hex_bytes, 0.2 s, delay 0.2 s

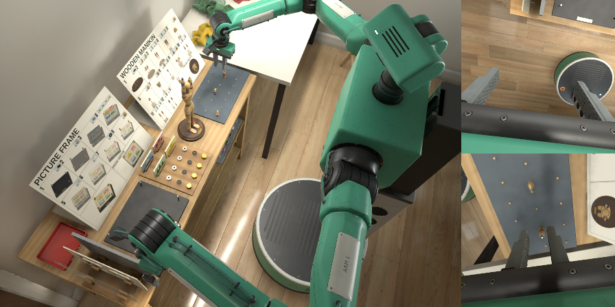R 0 1114 1082, 0 100 0, -91 0 41, 27. L -123 886 212, 0 100 0, 36 0 93, 110. Base. Camera 1252, 3 86 50, 100 -4 0

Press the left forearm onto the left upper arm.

75D7FA8FD800800800C1D800800800800800800000800800800
